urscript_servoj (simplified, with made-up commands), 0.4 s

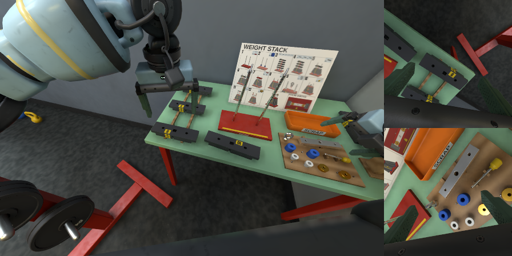R joints 96 109 -68 127 76 -58 -93, 409 -524 133, 49 -11 -86, -77 -51 -38, 110. L joints 131 13 -77 90 -81 105 -101, 488 14 237, 0 0 -100, 0 100 0, 110. Torso joints 331. Base. Head -7 49. Camera 216 -10 468, 66 -8 -75, -12 -99 0
right: servoj([1.6700, 1.9000, -1.1827, 2.2203, 1.3321, -1.0037, -1.6269])
right: rq_move(0)
left: servoj([2.2905, 0.2268, -1.3428, 1.5679, -1.4131, 1.8311, -1.7621])
left: rq_move(0)
set_torso([0.331])
set_base([0.000, 0.000, 0.0000])
set_head([-0.1209, 0.8501])

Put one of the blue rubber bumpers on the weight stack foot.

right: servoj([1.9132, 1.8907, -1.4680, 2.2713, 1.2143, -0.8969, -2.0397])
left: servoj([2.2924, 0.2263, -1.3421, 1.5668, -1.4123, 1.8326, -1.7623])
set_torso([0.330])
